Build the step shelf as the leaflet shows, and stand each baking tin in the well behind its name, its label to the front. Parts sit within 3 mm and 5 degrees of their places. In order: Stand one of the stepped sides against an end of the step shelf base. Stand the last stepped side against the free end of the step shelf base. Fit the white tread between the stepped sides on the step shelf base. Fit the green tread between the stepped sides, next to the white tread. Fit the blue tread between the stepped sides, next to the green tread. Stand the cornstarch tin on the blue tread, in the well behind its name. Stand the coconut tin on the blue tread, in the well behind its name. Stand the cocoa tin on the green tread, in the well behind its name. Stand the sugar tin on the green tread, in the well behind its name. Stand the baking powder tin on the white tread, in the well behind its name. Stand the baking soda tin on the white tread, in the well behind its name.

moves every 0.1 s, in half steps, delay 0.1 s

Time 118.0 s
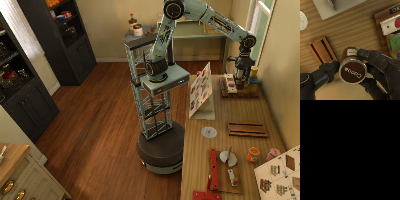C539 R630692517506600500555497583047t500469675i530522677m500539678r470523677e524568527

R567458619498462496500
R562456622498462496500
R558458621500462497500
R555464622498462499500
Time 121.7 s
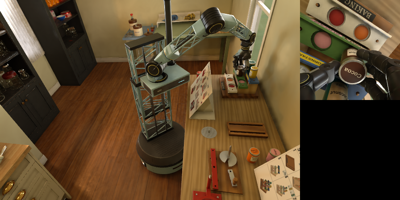C539 R664725597501600503470498595047t500469675i530521677m500539678r470523677e578600538

hold
R498496499
R497490500
hold
hold
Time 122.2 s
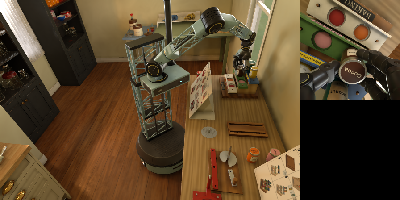C539 R663724597501600502470498595047t500469675i530521677m500539678r470523677e578599538

R500504500
R500508500
hold
hold
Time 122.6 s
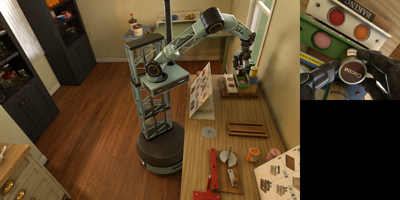C539 R664725597501600502470498595047t500469675i530521677m500539678r470523677e578600539

hold
Rt500497500i500508500m500509500r500509500
Rt500491500i500506499m500512501r500508500
Rt500488500m500513501r500507499
Rt500486499i500506498m500511500r500508499
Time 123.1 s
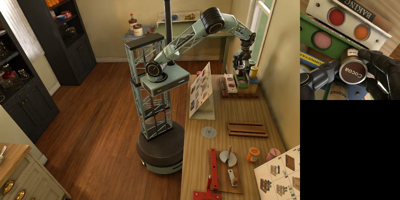C539 R664725597501600502470498595054t500467675i530525677m500544678r470528677e578600538

R500500500t500497500i500510500m500501499r500509500
Rt500503500i500510501m500497499
Rt500506501i500507502r500504501
Rt500505501i500503502
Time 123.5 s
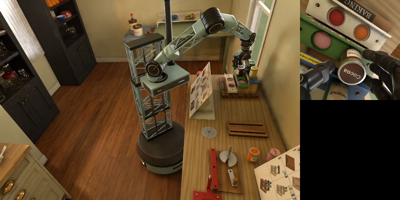C539 R663725597501600502470498595068t500459675i530535676m500550678r470538677e578600538

hold
hold
Ri500499500
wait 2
R497486497
R495470496
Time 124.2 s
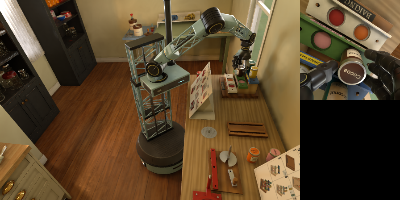C539 R664725597501600502470498595063t500463676i530537678m500549678r470539678e578600538

R495442496500502500500
R495420493
R499398473498506499500
R497394445497508500500
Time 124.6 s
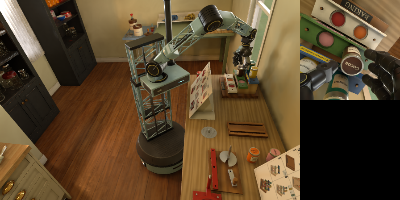C539 R663715596502600502471498596063t500463676i530537678m500549678r470539678e574595538

R496414405496512502500
R493448377496514502500
R493486361495516503500
R491508362495518503500
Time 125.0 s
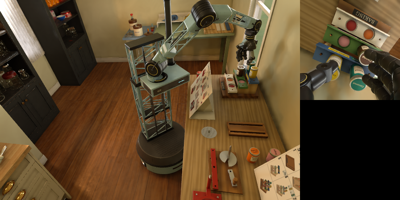C539 R662698576502600500479501598063t500463676i530537678m500549678r470539678e561586531

R489522363494518500500
R486526361494518500500
R484526364494518500500e478504455
R488524368493518499500e482506456
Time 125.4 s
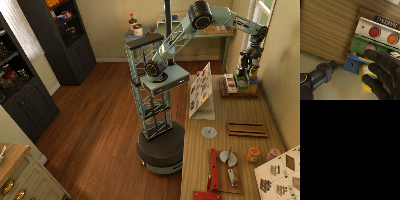C539 R660701551501600497490503599063t500463676i530537678m500549678r470539678e557586525

R488524368493518499500e485508462
R488522365493518499500
R489522363493518499500
R489520363493518499500
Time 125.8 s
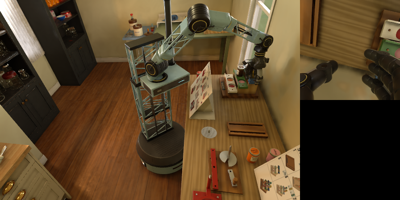C539 R657707520500600492505508600063t500463676i530537678m500549678r470539678e552588515

R487520366493520499500
R487520366493520499500
R490524369493518499500
R494528364493518499500
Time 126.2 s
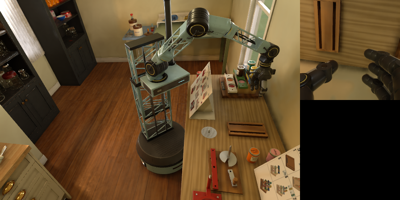C539 R655710497499599489516511598063t500463676i530537678m500549678r470539678e551591509

R492528366493518496500
R490522366493518496500
R484520367493518496500
R485520365493516496500
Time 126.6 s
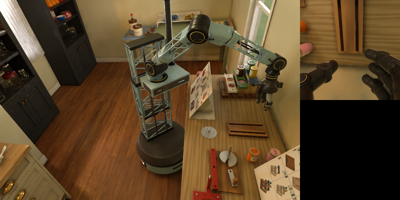C539 R653716469499599485529515595063t500463676i530537678m500549678r470538678e552597501

R484524364491516498500e499542452
R485522368493516496500e500544453
R484524369493516496500e503548456
R487526372493516496500
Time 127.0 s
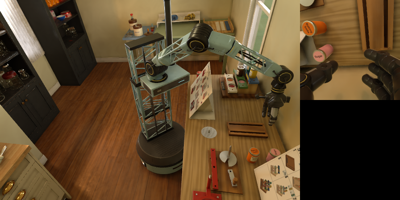C539 R650720442498598481540518590063t500463676i530537678m500549678r470538678e552605491

R487528369494516498500
R487532369494514498500
R490542400494510498500
R493550440494508498500
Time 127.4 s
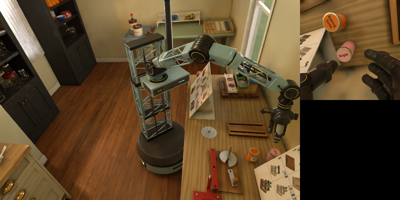C539 R647726415497598478550520584063t500463676i530537678m500549678r470538678e553618482

R499544476
R501532493
R500518500
R500506503
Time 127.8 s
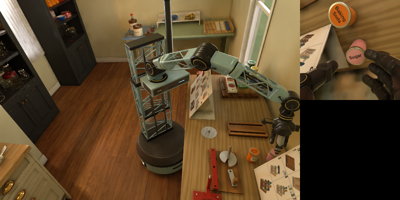C539 R646735406497597476553522582063t500463676i530537678m500549678r470538678e556626479

hold
hold
hold
R500506500t500493500i500505500m500493500r500503500
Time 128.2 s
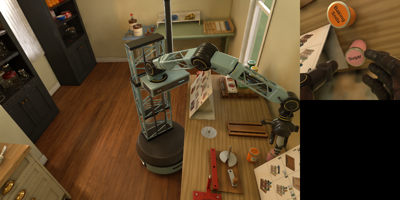C539 R646735407497597476553522582063t500463676i530537678m500549678r470538678e556625479

R501512498t500489500i500509500m500496500r500507500
R501518498t500489500i500510500m500499500r500508500
R503522500500498500500t500492500
R502536501i500503500
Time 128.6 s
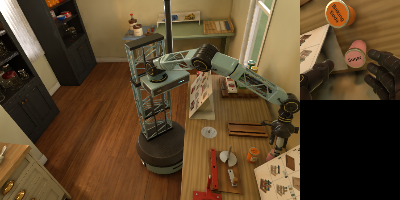C539 R646738406497597476553522582068t500454676i530545678m500546678r470545678e556627478

R502550501
R500556500
R500548500
R498536499
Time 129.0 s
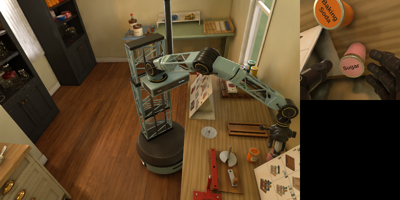C539 R647749407497597476552522582072t500452676i530546678m500547678r470546678e558632477

R500524497
hold
hold
hold
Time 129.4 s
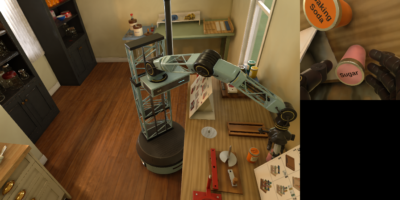C539 R647752406497597476552522582072t500452676i530546678m500547678r470546678e559634477

hold
Rt500502500i500498500m500498500r500499500
R501500498t500505500i500495500m500495500r500495500
Rt500509500i500492500m500491500r500492500
R500500500t500511500i500489500m500489500r500489500
Rt500512500i500488500m500488500r500488500
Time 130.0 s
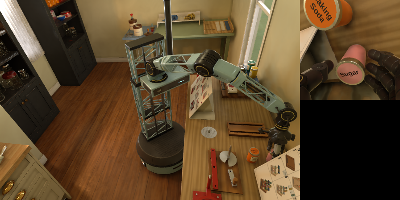C539 R647752406497597476552522582062t500457676i530541678m500542678r470541678e559634477

Rt500512500i500488500m500501500r500489500
Rt500500499i500489500m500504500r500489500
Rt500498499i500489500r500489500
Ri500488500r500489500
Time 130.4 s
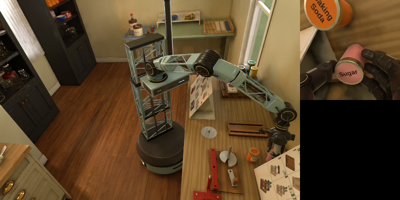C539 R647752406497597476552522582054t500463676i530528678m500541679r470528678e559634476

R500500500t500502500i500501500m500499500r500501500
Rt500513498i500500499m500494499r500500499
Rt500523495i500497498m500489498r500497498
R500494500t500527492i500490496m500487497r500491497
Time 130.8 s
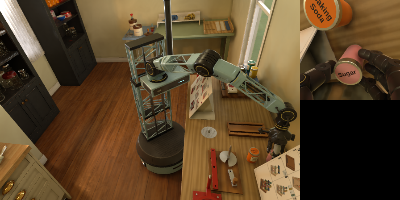C539 R647752406497597476552522582052t500464676i530526678m500540678r470524677e559634476

R500488500t500522493i500488496m500486497
R500476500t500522493i500485496m500482497r500491498
R499460502m500481496
R499442502
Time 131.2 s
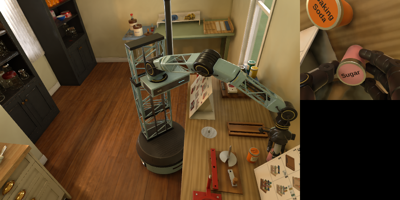C539 R647750406497597476552522582049t500468675i530526678m500541678r470522677e559633477

R499432502
R500440500e483474501
R499452502e487480500
R499476502e493490499
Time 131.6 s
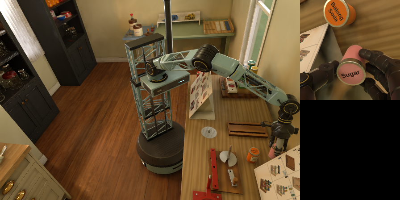C539 R646737406497597476552522582049t500468675i530525678m500541678r470521677e556626478

Re499496502
hold
hold
hold
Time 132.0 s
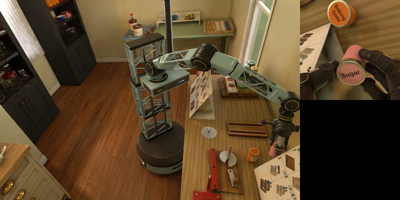C539 R646735406497597476552522582049t500468675i530525678m500541678r470521677e555626478

R500474500
R499452502501502498500
R495436525501510496500
R489440556504524493500
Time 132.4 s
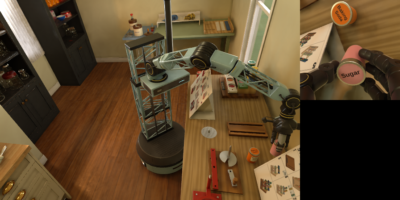C539 R646728408498597476555521581049t500468675i530525678m500541678r470521677e554621480

R481450594505540488500
R474460622507554485500
R468464638508564484500
R471462640510568485500
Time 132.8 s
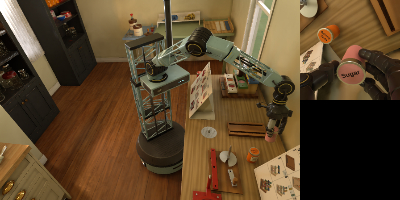C539 R642719430500598480581512558049t500468675i530525678m500540678r470521677e548602491

R478462641512572486500
R483464639512574486500
R488462642514576486500
R494460641514578486500
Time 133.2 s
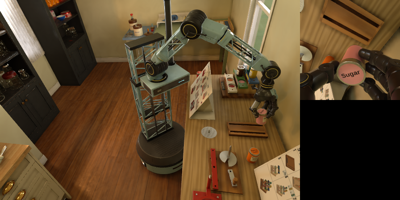C539 R638712458503599486599499511049t500468675i530525678m500540678r470521677e544586508

R498462642515580489500
R500468643516580490500
R501470642516580490500
R505470640516580493500
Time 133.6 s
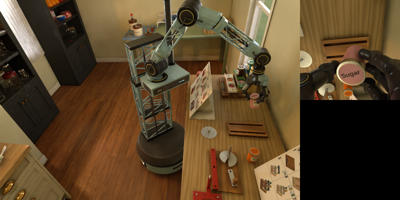C539 R638706483505600493592493463049t500468675i530525678m500540678r470521677e542578521

R515470641518580494500
R525472641517580496500
R528472638517580496500
R525472636518580497500
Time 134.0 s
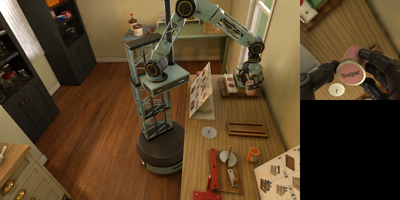C539 R641700511507600499557495418049t500468675i530525678m500540678r470521677e540572535

R526470634520578498500
R529468634518576500500
R530468635519574503500t500520494i500485495r500492497
R532470636519572503500
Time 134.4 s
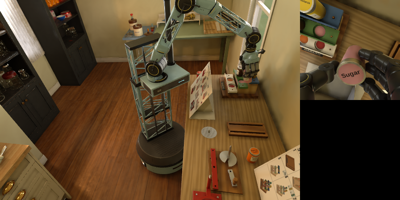C539 R647694542510599508500508400049t500468675i530525678m500540678r470521677e540569550

R539470634519570503500
R546476629517566504500
R547508615515558504500
R542552593513548503500
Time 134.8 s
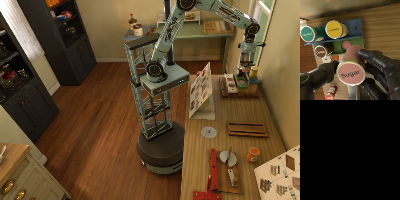C539 R656690569513598514455518413049t500468675i530525678m500540678r470520677e545570559

R523600553509530502500e559534505
R506626518
R494618498
R493592496501500498500
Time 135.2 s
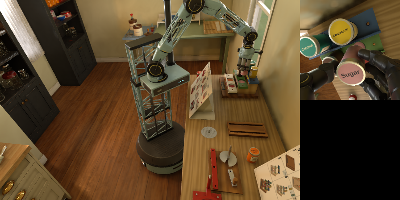C539 R659710576513598516443520420049t500468675i530525678m500540678r470520677e554575560

R496556499
R498534496
R501514496
hold
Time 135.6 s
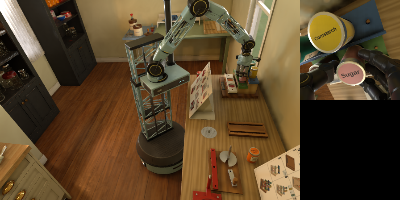C539 R659721575514598516443521421049t500468675i530525678m500540678r470520677e561580559

hold
hold
R497506500500502500500
R496512502
R494514500501502498500
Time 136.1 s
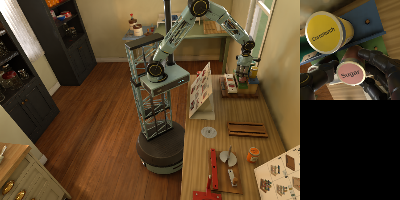C539 R659722575514598516443521421049t500468675i530525678m500540678r470520677e561580559

R496510499
R494506498
R496504499
R497504500500500503500
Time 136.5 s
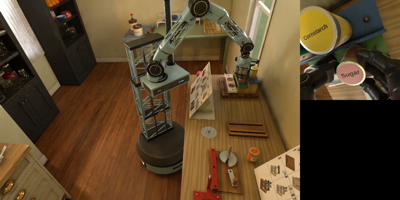C539 R658724575515598516442522421049t500468675i530525678m500540678r470520677e562580558

R498504499500500506500
R504504498501500511500
R507506498501500514500
R507506498503500513500
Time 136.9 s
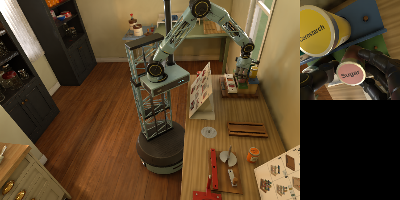C539 R658725575510598517441519422049t500468675i530524678m500540678r470520677e565583558

R503508497501500508500
R500504497
R498506499
hold
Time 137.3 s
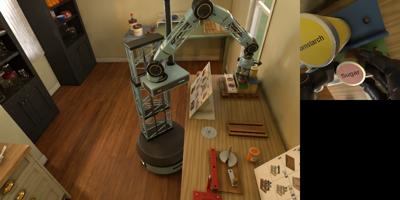C539 R659726575505598518440517422049t500468675i530524678m500540678r470520677e567585558

hold
Rt500497500i500509500m500509500r500508500
Rt500487500i500508500m500512501r500506499
Rt500484499i500507499m500513500r500506498
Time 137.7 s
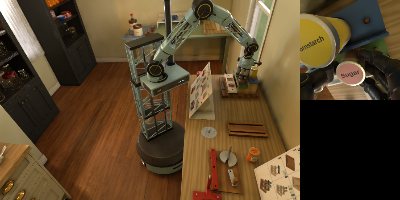C539 R659727575505598517440517422052t500467675i530526678m500542678r470522676e567585558

Rt500484499i500508499m500510500r500507499
R500500500t500494500i500509500m500501500r500511501
Rt500504501i500507501m500497500r500510503
Rt500508501
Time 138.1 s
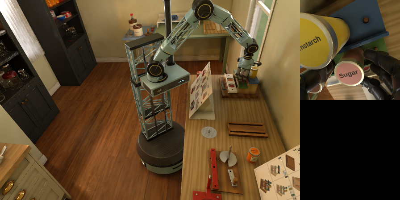C539 R659727575505598517440517422077t500452675i530537677m500552678r470532676e567585558

Rt500508501
hold
hold
hold
hold
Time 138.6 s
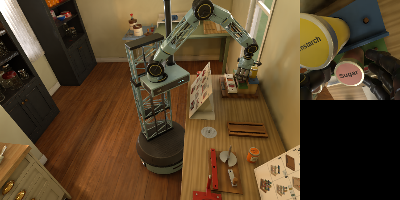C539 R659727575505598517440517422065t500461676i530539678m500549679r470536678e567585558

R499486502
R499468504
R498440506
R493422512500498500500
R490418546498490499500
